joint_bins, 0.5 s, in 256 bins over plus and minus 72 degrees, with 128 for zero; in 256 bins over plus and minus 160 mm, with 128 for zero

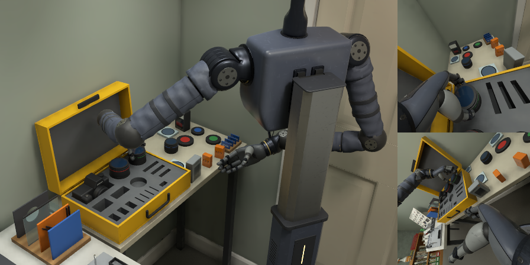R joints -19 20 -44 105 72 -38 26, 174 113 161, -51 86 -9, 78 42 -46, 96, tips 15 -12 123, 21 106 124, 4 106 125, -13 107 122, -28 104 102. L joints 3 57 -20 79 98 -54 -56, 429 395 115, -14 -16 -98, -74 67 0, 59, tips 15 -9 125, 24 -84 126, 6 -83 125, -10 -43 56, -22 -42 51. Torso joints 880. Base. Camera -1264 837 1290, 79 -32 -53, -36 -93 3

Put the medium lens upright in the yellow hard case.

128 128 128 128 128 128 128 255 128 128 128 128 128 128 128 128 128 128 128 128 128 128 128 129 125 127 125 127 128 125 117 128 128 128 128 128 128 128 128 128 128 128 128 128 128 128 128 128 128 128
